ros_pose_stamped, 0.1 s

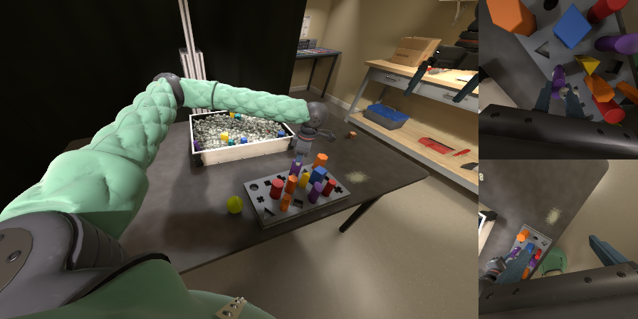R 834 -305 399, 0 0 -100, 0 -100 0, 110. L 690 10 125, 1 0 -100, -100 3 -1, 24. Base. Head 24 42. Camera 140 32 588, 67 31 -68, 41 -91 -1
right_pose: {position: {x: 0.8342, y: -0.3045, z: 0.3990}, orientation: {x: -1.000, y: 0.000, z: 0.001, w: 0.000}}
right_gripper: {position: 0.1100}
left_pose: {position: {x: 0.6904, y: 0.0096, z: 0.1251}, orientation: {x: -0.696, y: 0.718, z: -0.002, w: 0.004}}
left_gripper: {position: 0.0239}
base: {forward: 0.0000, left: 0.0000, turn_left: 0.000}
head: {pan: 0.423, tilt: 0.736}

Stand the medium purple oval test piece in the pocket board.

right_pose: {position: {x: 0.8341, y: -0.3047, z: 0.3990}, orientation: {x: -1.000, y: 0.000, z: 0.001, w: 0.000}}
left_pose: {position: {x: 0.6911, y: 0.0097, z: 0.1203}, orientation: {x: -0.696, y: 0.718, z: -0.002, w: 0.004}}
left_gripper: {position: 0.0129}
base: {forward: 0.0000, left: 0.0001, turn_left: 0.000}
